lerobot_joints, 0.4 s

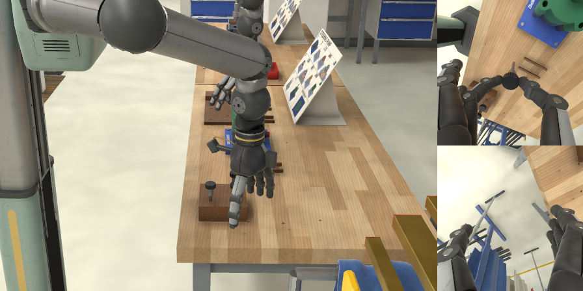R joints 102 58 -122 108 -65 -1 74, 476 -336 190, 1 3 -100, 43 90 3, 122, tips 0 -71 144, 23 69 147, 0 69 147, -23 69 147. L joints 100 44 -116 107 -70 7 -6, 473 236 207, -10 -4 -99, 92 39 -11, 22, tips 0 22 145, 23 -79 145, 0 -18 147, -23 -79 144. Torso joints 922. Base. Camera 415 -1407 806, 0 91 -41, 100 1 1
{"right_j1.pos": 101.7, "right_j2.pos": 58.3, "right_j3.pos": -122.1, "right_j4.pos": 108.4, "right_j5.pos": -65.5, "right_j6.pos": -0.6, "right_j7.pos": 73.6, "right_grip.pos": 97, "right_thumb_x.pos": 0.0, "right_thumb_y.pos": -70.6, "right_thumb_z.pos": 144.4, "right_index_x.pos": 23.0, "right_index_y.pos": 68.6, "right_index_z.pos": 146.7, "right_middle_x.pos": 0.0, "right_middle_y.pos": 69.3, "right_middle_z.pos": 147.1, "right_ring_x.pos": -23.0, "right_ring_y.pos": 68.7, "right_ring_z.pos": 146.7, "left_j1.pos": 99.5, "left_j2.pos": 44.4, "left_j3.pos": -116.5, "left_j4.pos": 107.1, "left_j5.pos": -69.7, "left_j6.pos": 6.8, "left_j7.pos": -6.0, "left_grip.pos": 18, "left_thumb_x.pos": 0.0, "left_thumb_y.pos": 21.6, "left_thumb_z.pos": 144.9, "left_index_x.pos": 23.0, "left_index_y.pos": -78.5, "left_index_z.pos": 145.0, "left_middle_x.pos": 0.0, "left_middle_y.pos": -18.4, "left_middle_z.pos": 146.8, "left_ring_x.pos": -23.0, "left_ring_y.pos": -79.3, "left_ring_z.pos": 144.4, "t1.pos": 922.0, "forward.pos": 0.0, "left.pos": 0.0, "turn_left.pos": 0.0}

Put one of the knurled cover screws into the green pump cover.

{"right_j1.pos": 101.7, "right_j2.pos": 58.2, "right_j3.pos": -122.1, "right_j4.pos": 108.4, "right_j5.pos": -65.5, "right_j6.pos": -0.6, "right_j7.pos": 73.7, "right_grip.pos": 97, "right_thumb_x.pos": 0.0, "right_thumb_y.pos": -70.5, "right_thumb_z.pos": 144.5, "right_index_x.pos": 23.0, "right_index_y.pos": 69.4, "right_index_z.pos": 147.1, "right_middle_x.pos": 0.0, "right_middle_y.pos": 69.3, "right_middle_z.pos": 147.0, "right_ring_x.pos": -23.0, "right_ring_y.pos": 68.6, "right_ring_z.pos": 146.8, "left_j1.pos": 103.3, "left_j2.pos": 51.8, "left_j3.pos": -118.4, "left_j4.pos": 98.0, "left_j5.pos": -73.6, "left_j6.pos": 11.1, "left_j7.pos": -22.4, "left_grip.pos": 6, "left_thumb_x.pos": 0.0, "left_thumb_y.pos": 12.0, "left_thumb_z.pos": 141.8, "left_index_x.pos": 23.0, "left_index_y.pos": -77.8, "left_index_z.pos": 145.1, "left_middle_x.pos": 0.0, "left_middle_y.pos": -4.9, "left_middle_z.pos": 141.8, "left_ring_x.pos": -23.0, "left_ring_y.pos": -78.0, "left_ring_z.pos": 144.9, "t1.pos": 922.0, "forward.pos": -0.1, "left.pos": -0.1, "turn_left.pos": 0.0}
